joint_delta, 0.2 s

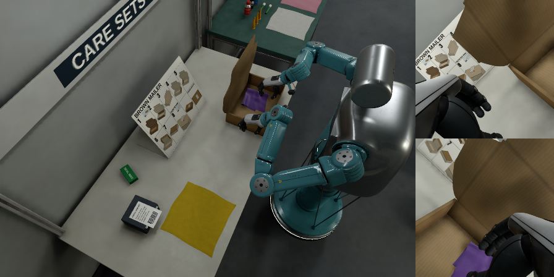R joints 77 35 -66 131 44 -106 78, 458 -114 162, 0 0 -100, 100 0 0, 38, tips 16 20 124, 21 73 126, 4 74 125. L joints 67 31 -55 131 37 -112 69, 461 116 161, 1 0 -100, -100 0 -1, 38, tips 15 -20 124, 21 -73 125, 4 -73 125. Torso joints 258. Base. Camera 339 839 1228, 22 -48 -85, -90 -43 0

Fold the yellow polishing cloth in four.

R500499499499500500500499t500499500i500500499m500500500 L499501501500500502499501t500500500i500499500m500499500 B502552501
